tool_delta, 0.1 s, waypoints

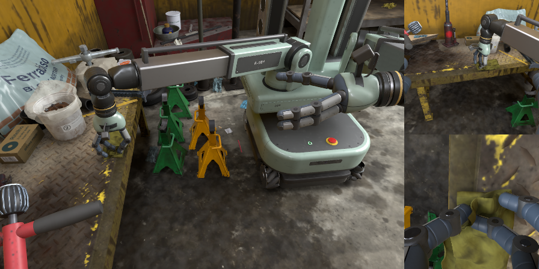R -300 557 540, -6 100 -6, -97 -8 -21, 12, tips 0 -9 145, 12 36 146, -12 4 144. L 147 265 388, -96 18 20, 20 0 98, 126, tips 0 75 145, 12 -74 147, -12 -74 147. Camera 1024, -3 68 73, 100 4 0

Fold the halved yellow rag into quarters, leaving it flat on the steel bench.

R483503500502502499498t500501500i500501500m500499500 L500500500500500499500
